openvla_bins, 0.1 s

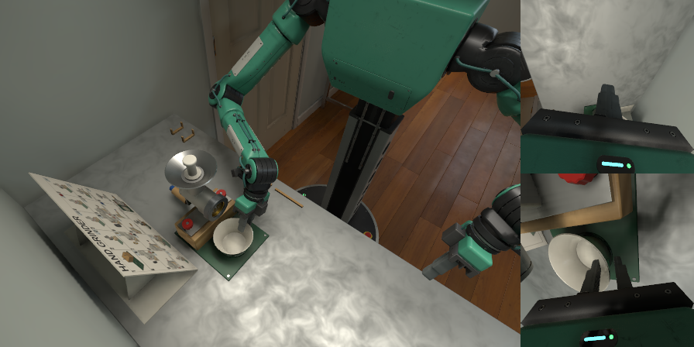R -48 160 916, -25 81 54, 59 -32 74, 24. L 354 206 615, -44 69 58, -55 30 -78, 0. Base. Camera 864, 2 -63 -77

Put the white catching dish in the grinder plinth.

131 118 123 128 123 125 54 128 128 128 128 128 128 93 128 128 128
